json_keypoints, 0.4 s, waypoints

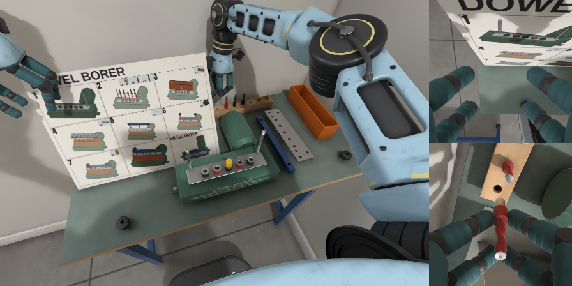R 616 -174 913, -6 16 -99, -93 -36 0, 9, tips 18 -12 130, 19 12 131, -19 5 129, -19 -8 129. L 510 240 1054, 0 0 -100, 0 -100 0, 45, tips 19 30 131, 19 -30 131, -19 -30 131, -19 30 131. Base. Head -17 52. Camera 127 -21 1295, 59 -18 -79, -29 -96 0
{"right": {"points": [622.9, -193.3, 1031.2, 629.3, -168.9, 913.0, 602.5, -179.3, 913.0], "thumb": [18.3, -12.4, 130.5], "index": [18.6, 12.4, 130.7], "middle": [-18.6, 4.5, 128.6], "ring": [-18.6, -7.6, 129.0]}, "left": {"points": [510.0, 240.0, 1174.3, 509.7, 207.5, 1054.3, 509.7, 272.3, 1054.3], "thumb": [18.6, 30.5, 131.1], "index": [18.6, -30.5, 131.3], "middle": [-18.6, -30.5, 131.3], "ring": [-18.6, 30.2, 131.1]}, "base": [0.0, 0.0, 0.000], "head": [-0.295, 0.906]}

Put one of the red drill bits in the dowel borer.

{"right": {"points": [542.1, -243.2, 1082.0, 540.4, -220.4, 963.8, 523.1, -230.3, 963.8], "thumb": [18.4, -4.6, 127.6], "index": [18.6, -0.1, 125.7], "middle": [-18.6, -2.0, 125.7], "ring": [-18.6, -1.2, 126.3]}, "left": {"points": [509.6, 239.4, 1174.6, 509.5, 207.1, 1054.6, 509.5, 271.7, 1054.6], "thumb": [18.6, 30.4, 130.3], "index": [18.6, -30.8, 131.4], "middle": [-18.6, -30.8, 131.4], "ring": [-18.6, 30.9, 131.4]}, "head": [-0.293, 0.907]}
